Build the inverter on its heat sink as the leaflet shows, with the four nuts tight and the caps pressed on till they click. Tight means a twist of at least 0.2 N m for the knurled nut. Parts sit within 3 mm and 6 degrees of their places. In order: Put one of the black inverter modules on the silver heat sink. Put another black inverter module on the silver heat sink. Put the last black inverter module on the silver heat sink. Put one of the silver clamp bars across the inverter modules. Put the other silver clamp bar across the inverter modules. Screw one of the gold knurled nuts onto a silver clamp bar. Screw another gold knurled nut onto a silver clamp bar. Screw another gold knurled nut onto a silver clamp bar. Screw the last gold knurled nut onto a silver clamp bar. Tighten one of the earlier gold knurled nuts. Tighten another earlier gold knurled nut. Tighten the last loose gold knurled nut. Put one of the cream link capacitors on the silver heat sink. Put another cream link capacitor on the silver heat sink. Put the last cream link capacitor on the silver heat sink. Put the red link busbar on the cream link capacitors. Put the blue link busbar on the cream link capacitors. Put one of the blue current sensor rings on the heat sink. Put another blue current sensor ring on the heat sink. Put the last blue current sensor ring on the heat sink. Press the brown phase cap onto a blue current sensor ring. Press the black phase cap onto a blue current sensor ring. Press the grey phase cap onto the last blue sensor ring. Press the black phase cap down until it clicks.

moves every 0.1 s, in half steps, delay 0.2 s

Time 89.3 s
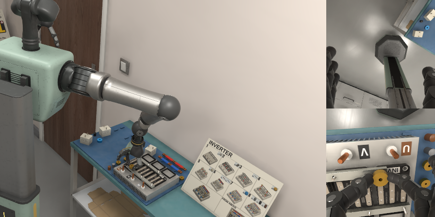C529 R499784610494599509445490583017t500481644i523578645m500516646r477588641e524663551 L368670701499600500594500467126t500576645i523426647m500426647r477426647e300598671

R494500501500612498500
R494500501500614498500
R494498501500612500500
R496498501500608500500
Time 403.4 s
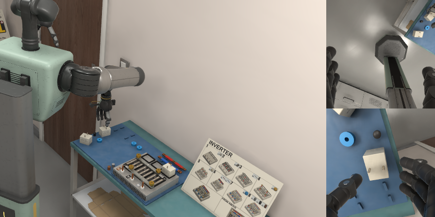C529 R452781704500600500451500587057t500462644i523537646m500537646r477537646e489680648 L368670701500600500594500467126t500576645i523426647m500426647r477426647e300598670

hold
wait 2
R503498496
hold
hold
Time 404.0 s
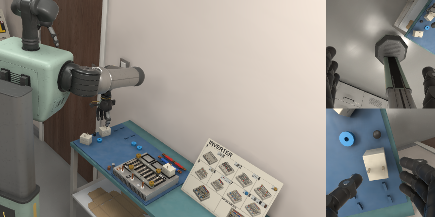C529 R452781704500600500451501587057t500462644i523537646m500537646r477537646e489680648 L368670701500600500594500467126t500576645i523426647m500426647r477426647e300598670

hold
R504506493500492500500
R506514489500486500500
R504524491502486500500
R501532494502490500500
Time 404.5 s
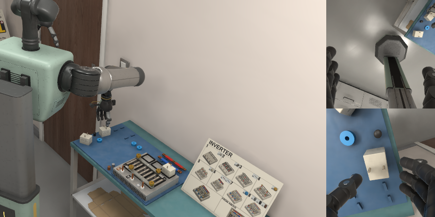C529 R452782703500600499447501585057t500462644i523537646m500537646r477537646e489680647 L368670701500600500594500467126t500576645i523426647m500426647r477426647e300598670

R503534495500494500500
R501534496
R499526496
R500512498
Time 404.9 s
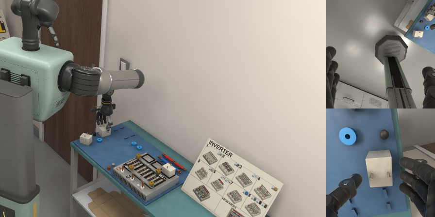C529 R453789702500600500442500581057t500462644i523537646m500537646r477537646e488684647 L368670701500600500594500467126t500576645i523426647m500426647r477426647e300598670

R500504498
hold
hold
Rt500503500i500497500m500497500r500497500
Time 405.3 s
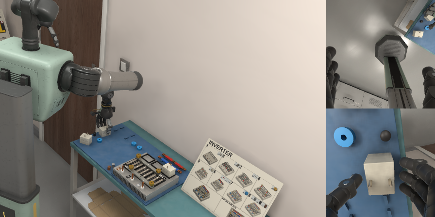C529 R453792702500600500442500581057t500462644i523537646m500537646r477537646e487686647 L368670701500600500594500467126t500576645i523426647m500426647r477426647e300598670

Rt500507500i500493500m500493500r500493500
Rt500510500i500490500m500490500r500490500
Rt500500501i500500501m500499500r500499500
Rt500507499i500497499m500497499r500497499
Rt500501500i500499500m500499500r500499500
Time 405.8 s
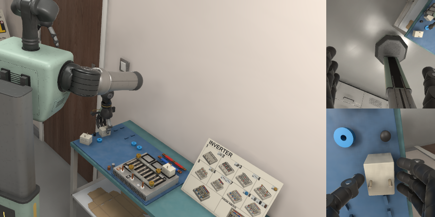C529 R453792702500600500442500581044t500469644i523530646m500530646r477530646e487686647 L368670701500600500594500467126t500576645i523426647m500426647r477426647e300598670

Rt500505500i500495500m500496500r500496500
Rt500499501m500496501r500496501
Ri500496500m500496500r500496500
Rt500510498i500496499m500496499r500496499
